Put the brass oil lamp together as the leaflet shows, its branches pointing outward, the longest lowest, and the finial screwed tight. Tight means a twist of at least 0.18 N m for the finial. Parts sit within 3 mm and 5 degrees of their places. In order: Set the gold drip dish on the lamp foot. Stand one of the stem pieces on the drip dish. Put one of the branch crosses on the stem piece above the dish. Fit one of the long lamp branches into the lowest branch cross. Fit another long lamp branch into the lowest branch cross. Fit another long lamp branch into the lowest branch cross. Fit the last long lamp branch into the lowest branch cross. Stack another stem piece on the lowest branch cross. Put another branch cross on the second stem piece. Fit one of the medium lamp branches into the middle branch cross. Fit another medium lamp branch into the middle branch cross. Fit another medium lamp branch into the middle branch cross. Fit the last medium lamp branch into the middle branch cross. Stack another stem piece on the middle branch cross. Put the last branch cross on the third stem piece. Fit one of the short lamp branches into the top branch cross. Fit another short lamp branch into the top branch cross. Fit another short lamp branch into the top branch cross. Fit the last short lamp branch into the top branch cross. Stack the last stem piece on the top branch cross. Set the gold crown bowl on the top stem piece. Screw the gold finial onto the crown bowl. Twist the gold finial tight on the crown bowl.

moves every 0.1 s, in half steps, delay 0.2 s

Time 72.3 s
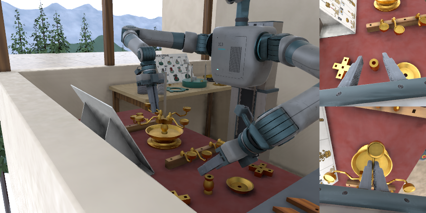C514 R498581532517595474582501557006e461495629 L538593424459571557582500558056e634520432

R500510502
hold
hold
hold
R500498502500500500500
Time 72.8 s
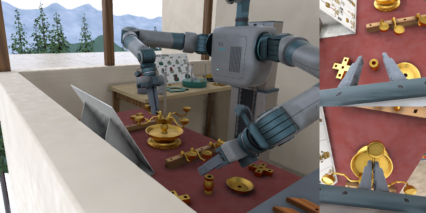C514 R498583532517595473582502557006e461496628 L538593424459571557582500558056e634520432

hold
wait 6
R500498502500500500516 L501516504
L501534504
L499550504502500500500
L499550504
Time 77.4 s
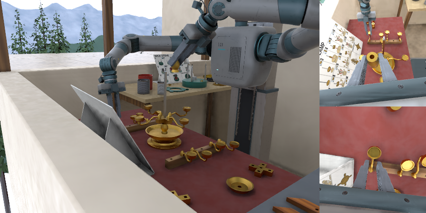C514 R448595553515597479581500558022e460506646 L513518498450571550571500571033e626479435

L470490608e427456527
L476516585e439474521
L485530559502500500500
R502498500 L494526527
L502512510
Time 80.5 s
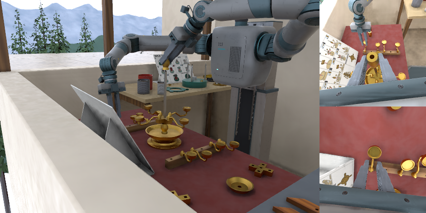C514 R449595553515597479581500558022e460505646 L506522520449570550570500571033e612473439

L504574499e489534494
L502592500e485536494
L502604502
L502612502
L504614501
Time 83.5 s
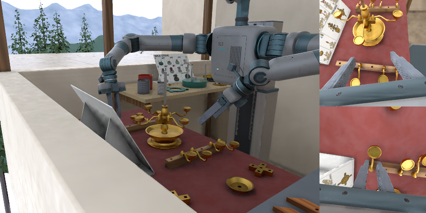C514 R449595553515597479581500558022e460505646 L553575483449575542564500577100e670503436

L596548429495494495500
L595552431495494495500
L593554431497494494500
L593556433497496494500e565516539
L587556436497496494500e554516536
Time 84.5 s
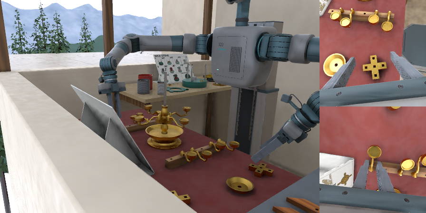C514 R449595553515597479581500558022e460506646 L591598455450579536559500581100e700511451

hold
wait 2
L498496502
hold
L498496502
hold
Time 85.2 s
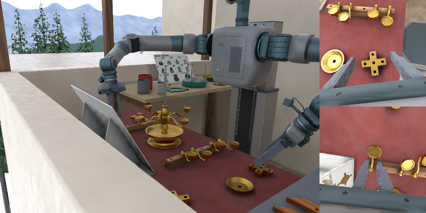C514 R449595553515597479581500558022e460506646 L591599455451579535559500581100e700511451

hold
L500514502
L498532502500502500500
L498544502
L500544502500502498500
L502536502
L500526502
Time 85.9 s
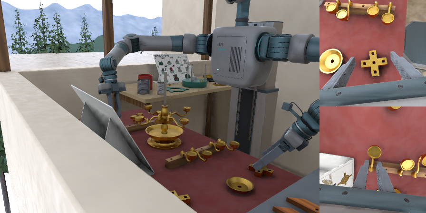C514 R449595553515597479581500558022e460506646 L591604455451579536559500581100e697511449

L503514504
L500504502
hold
L500498502498500500460
L500498502498500500460
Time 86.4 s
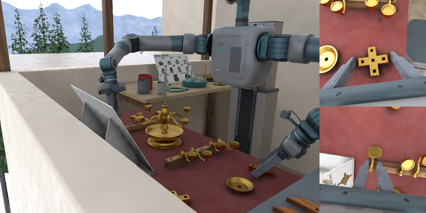C514 R449595553515597479581500558022e460506646 L591610455452580536560500580100e694511447

L500498502500500500460
L500498502500500500490
L500494502500500500490
L500476502500500500490
L499450504
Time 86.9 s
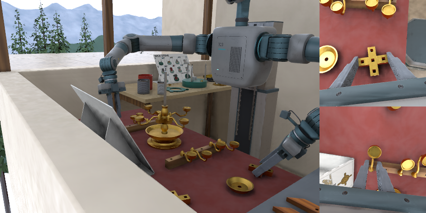C514 R449595553515597479581500558022e460506646 L591610455452580536560500580080e694511447

L493418509
L484396515498502502500
L470386527500504502500
L453388537500508500500
L439396550500510500500
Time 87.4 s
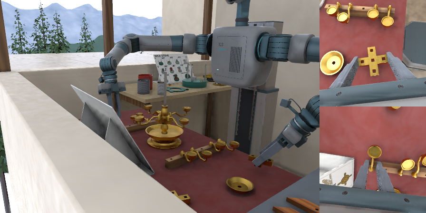C514 R449595553515597479581500558022e460506646 L589595456452580536560500580080e699510450

L428404557500510500500
L424412562500510502500
L423412564500510502500
Re497502496 L425414564502510502500e415466458
L423412564502510502500e405462460
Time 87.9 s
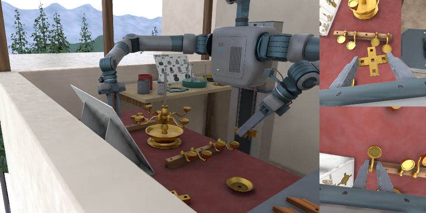C514 R449595553515597479581499558022e460506646 L574573468455580539565500576080e687506443

L423414564500510502500e399458463
L423416564500510500500e400452467
Re499498496 L425414564500510502500
L424414562500512502500
L424412562500512502500
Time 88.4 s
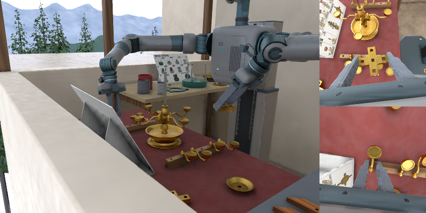C514 R449595553515597479581500558022e460506646 L556555482458580543571500570080e665496435

L425414564500510500500
L423414564500510500500
L423412564500510502500
L423414564500510502500
L423418564500510502500
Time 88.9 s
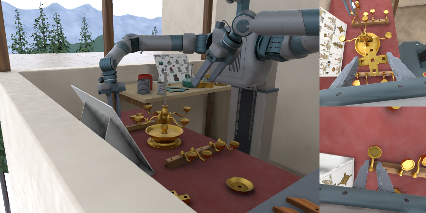C514 R449595553515597479581500558022e460505646 L538536496462581546577500564080e640482433

L419426567500508502500
L414438570502508502500e387454531
L410462572e386460538
L412486570
L430514557
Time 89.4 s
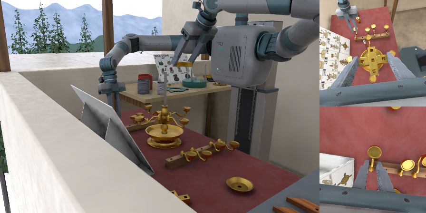C514 R449595553515597479581500558022e460505646 L521521509465580548581500558080e620473437

L453530537
L478526517
L495512505
hold
hold
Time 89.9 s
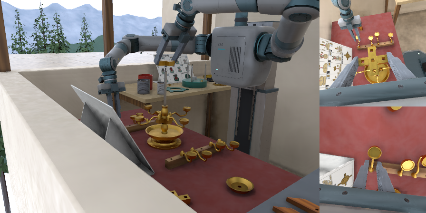C514 R448595553515597479581500558022e460506646 L506523520466580549582500557080e602470443

hold
hold
hold
L506498499
hold
L506498499
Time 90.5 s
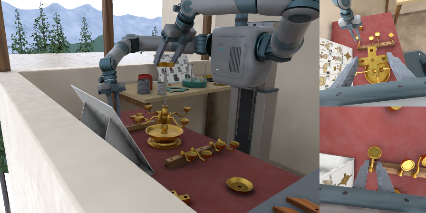C514 R448595553515597479581500558022e460506646 L506523520465580549582500558080e602471443

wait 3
L502498500
L504500499498502498500
L504504499
L502506502498502498500
L502510502
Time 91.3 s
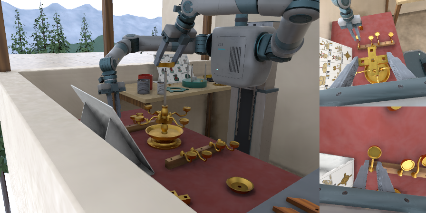C514 R448595553515597479581500558022e460506646 L507524520466580549582500557080e602471443

L502510502
L504508499
hold
hold
hold
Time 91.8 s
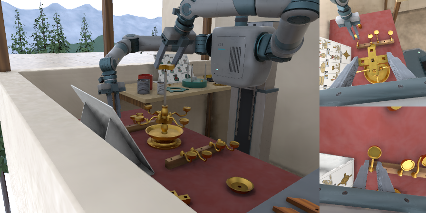C514 R448595553515597479581500558022e460506646 L506527520467581549582500557080e602472442

R506514497 L502512502
R507528493 L502530502
R508540489 L502552502502500500500
R508538489500500502500 L502568502e489534494
R509532491 L504586499e487538494
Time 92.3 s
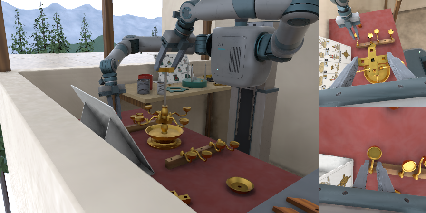C514 R449600552515597479581499558022e460508644 L506532520467581549582500557080e601474442

R507524495 L504596499
R504512497 L502604500
R502504500500500500478 L502604502
L504590501
L504570501
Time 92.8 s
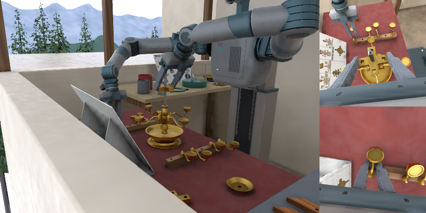C514 R450605550515597479581500558015e460511642 L506554520467581549582499557080e598485440

R502498500 L504550499
L502534502498500500516
L502518502
hold
hold
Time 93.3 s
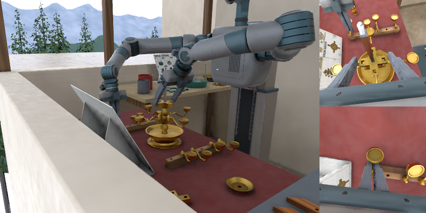C514 R450605550515597480581500558006e460511642 L506566520467581549582500557096e597491439

R502496500
R502482500
R502464500
R504440499498498500500e498468502
R508424497498496500500 L504496499e500498500
R518412487500486500500 L511482490e512492496
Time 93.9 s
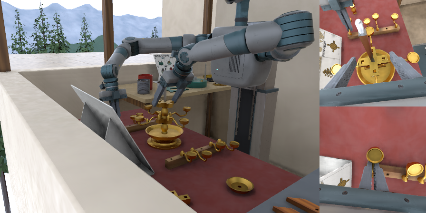C514 R450602550515597480581500558006e460508643 L506566520467581549582500557096e596491440

R528410473500474500500 L519466479e525488492
R539424464502464500500 L537458464500500498500e546486485
R544444459502458500500 L558462453495500497460e566480480
R546458457500456500500 L580490453491500495460e570484481
R546464457500454500500 L593524458489500492460
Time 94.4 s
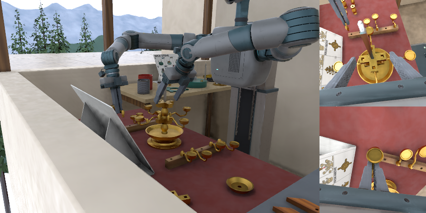C514 R454585546517597481572500569006e460500640 L509562517467581548582500557096e601489438

R546464459500454500500 L601548462486500490460
R546464459500454500500 L601556462486500490466
R546464459500456502500 L603558462484500490500
R544464457500456502500 L604558464484500488500e559510489
R544464459500456500500 L604556466484498488500e559510491
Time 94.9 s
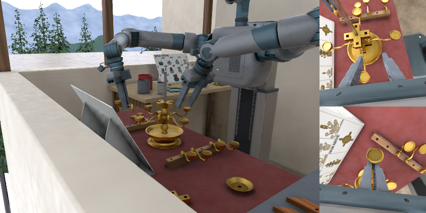C514 R465576536523597490540500592006e461497625 L532568506472587540582500557026e621488433

R544464459500456500500 L602556464484498488500e563514490
R544464459500456500500 L602558464486500488500e564522492
R544464459500454500500 L602558464486500488500e564524494
R544464459500454502500 L600558467486500490500e561526499
R542464459500456502500 L593556470486500490500e564536496
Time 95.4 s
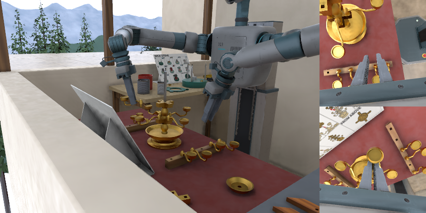C514 R474569527525597497510500600006e463494613 L552580498478593530582500558022e634491432

R542462459498456502500 L569552477489500492500e548544497
R543464461498456500500 L546546485e528542500
R543466461500456500500 L523530494495500497500
R541466461500456500500
R541468461500456500500 L502502502
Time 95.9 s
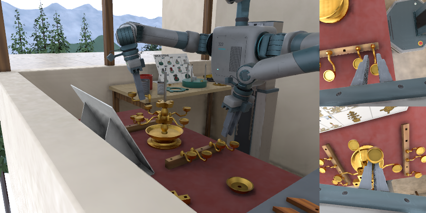C514 R485560516523597507471500596006e469490596 L571594492484596522581500558022e648500431

R542478467498460500500
R540502482500470500500
R532522497500482500500
R519524507
R509512507498498500500
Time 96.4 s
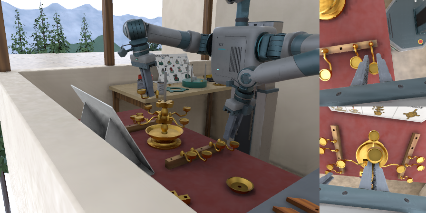C514 R494557509520597514444500583006e474489585 L572595491485596522582500558022e647501431

hold
hold
R500498502
hold
hold
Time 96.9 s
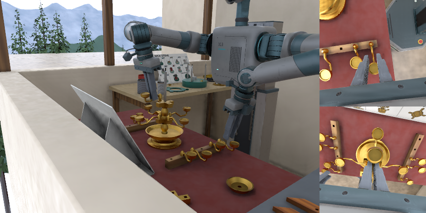C514 R496559509520597514442500582006e474490585 L572595491485596522581500558022e647501431

R499498504 L499498504
R499498506
L499498504
R499498504
hold
R500498502
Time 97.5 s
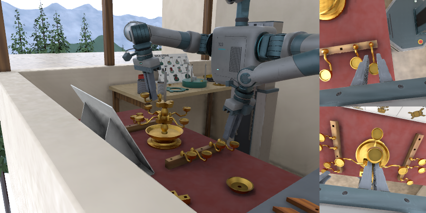C514 R496560510520597513442500582006e474490586 L572595492485596522581500558022e647501431

hold
R501500504
R501502504
R501506504498498500500
R501508504
R501510504
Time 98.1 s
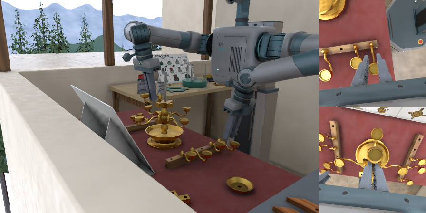C514 R495560510520597513442500582006e473491586 L572595492485596522581500558022e647501431

R501512504
R500512502
R500512502
R500510502
R501512504
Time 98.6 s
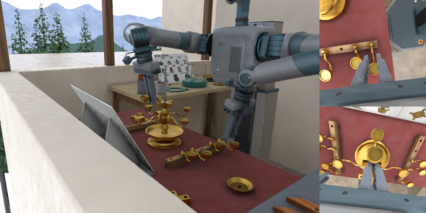C514 R495563510520597513442501581006e473493586 L572595492485596522581500558022e647501431

R501510504
hold
R500502502
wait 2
R500498502
hold
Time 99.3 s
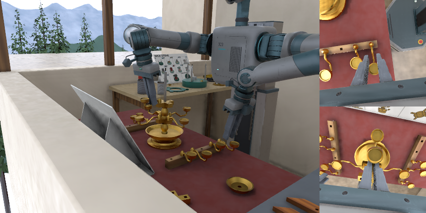C514 R495565510520597513442501581006e473494586 L572595492485596522581500558022e647501431

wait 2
R501498504500500500516 L499514506
L496530511
L494540511
L494542511498500500500
L495534509
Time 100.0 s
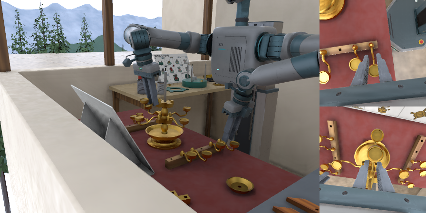C514 R495565510520597513442501581022e473494586 L571598492485596522581500558022e645502431

R500496502 L497524509
R496480501 L499512506
R492462501500502500500 L501504504500500500478
R482446515500508500500
R471446537500518500500
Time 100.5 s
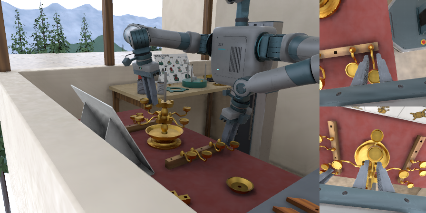C514 R495563509520597513442501581022e473493586 L570605494485597521581500558021e641506431

R465472564500528500500
R463504587500536500500
R464526598500540500500
R467534600500542500500e464512611 L500496502
R470534598502542498500 L500484502
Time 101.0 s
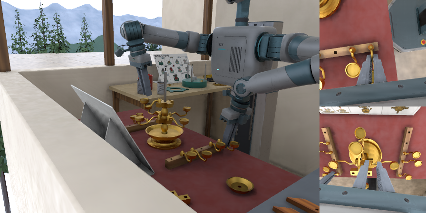C514 R487558523522597509461501592022e466490603 L570605494485597521582500558006e641506431

R472534593502542498500 L500466502
R473534591502542498500 L498442502500498500500e506466501
R475534587500542498500 L495426505500496500500e504454501
R478534584500542500500 L477414510500486500500
R480534580500540500500 L458412515500474500500
